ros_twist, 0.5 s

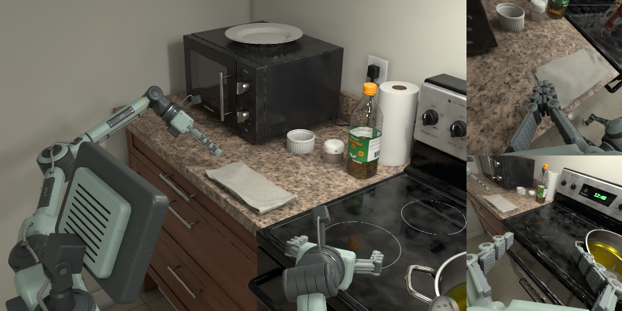R 511 -194 193, 75 52 -42, 57 -82 0, 116. L 679 502 50, 55 -50 -67, -34 -87 37, 0. Camera -81 -768 804, 48 74 -46, 84 -55 -2

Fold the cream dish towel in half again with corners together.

right_twist: {linear: {x: 0.000, y: 0.000, z: 0.000}, angular: {x: 0.00, y: 0.00, z: 0.00}}
right_gripper: {position: 0.116}
left_twist: {linear: {x: 0.067, y: 0.026, z: 0.005}, angular: {x: -0.45, y: 0.31, z: 0.52}}
left_gripper: {position: 0.000}
